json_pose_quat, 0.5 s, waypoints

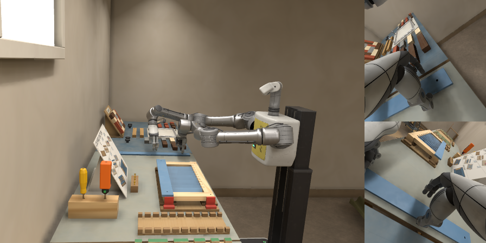R 726 -349 898, -1 1 -100, -1 100 1, 64, tips 12 11 134, 25 91 136, 6 91 135, -11 44 71. L 536 -349 871, 0 0 -100, -5 100 0, 37, tips 13 -14 127, 16 -88 128, 7 -47 80, -11 -43 71. Base. Camera 845 1733 1475, -14 -97 -18, -99 13 6
{"right": {"position": [0.726, -0.349, 0.898], "rotation": [0.003, 0.007, -1.000, -0.003], "gripper": 0.064, "thumb": [0.012, 0.011, 0.134], "index": [0.025, 0.091, 0.136], "middle": [0.006, 0.091, 0.135], "ring": [-0.011, 0.044, 0.071]}, "left": {"position": [0.536, -0.349, 0.871], "rotation": [0.000, -0.027, 1.000, -0.001], "gripper": 0.037, "thumb": [0.013, -0.014, 0.127], "index": [0.016, -0.088, 0.128], "middle": [0.007, -0.047, 0.080], "ring": [-0.011, -0.043, 0.071]}, "base": [0.000, 0.000, 0.000]}

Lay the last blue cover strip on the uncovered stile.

{"right": {"thumb": [0.012, 0.010, 0.134]}, "left": {"position": [0.537, -0.346, 0.849], "index": [0.016, -0.088, 0.129], "ring": [-0.011, -0.044, 0.072]}}
